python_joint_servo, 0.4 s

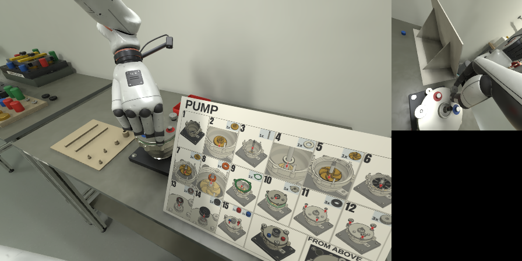R joints -6 25 103 -47 105 129, 487 -27 999, 1 -1 -100, -87 -49 0, 7, tips 20 47 176, 22 89 178, 9 62 91, -14 58 81, -30 58 74. Torso joints 586. Camera 136 -216 1321, 76 17 -63, 18 -98 -5
arm.servo_j([-0.111, 0.433, 1.795, -0.824, 1.836, 2.259])
arm.gripper.move(0.007)
arm.move_thumb(0.020, 0.047, 0.176)
arm.move_index(0.022, 0.089, 0.178)
arm.move_middle(0.009, 0.062, 0.091)
arm.move_ring(-0.014, 0.058, 0.081)
arm.move_little(-0.030, 0.058, 0.074)
torso.move(0.586)

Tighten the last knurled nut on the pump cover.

arm.servo_j([0.004, 0.492, 1.702, -0.650, 1.940, 2.484])
arm.gripper.move(0.000)
arm.move_thumb(0.024, 0.060, 0.173)
arm.move_index(0.023, 0.079, 0.175)
arm.move_middle(0.009, 0.064, 0.089)
arm.move_ring(-0.015, 0.061, 0.080)
arm.move_little(-0.031, 0.059, 0.073)
